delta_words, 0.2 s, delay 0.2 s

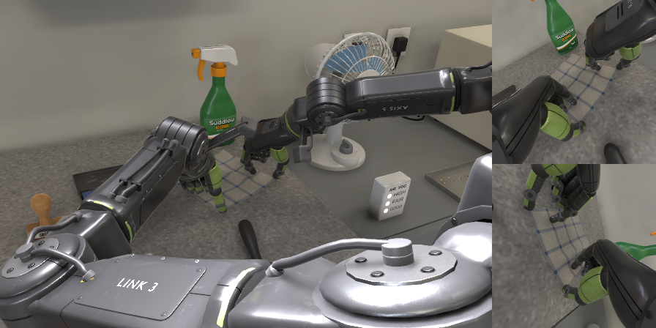R 59 510 803, 8 95 31, -96 0 27, 19, tips 15 23 124, 15 71 125, 6 44 74, -10 40 66, -22 40 59. L -27 512 710, 32 94 8, 25 0 -97, 19, tips 15 -23 124, 15 -71 125, 6 -44 74, -10 -40 66, -22 -39 60. Camera 531, 2 52 85, 100 -4 0

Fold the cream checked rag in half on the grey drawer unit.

R right 1 down 7 away 2 open 1t500500500i499500500m500500500r500500500l500500500 L right 3 down 7 away 1t500500500i500500500m500500500r500500500l500500500
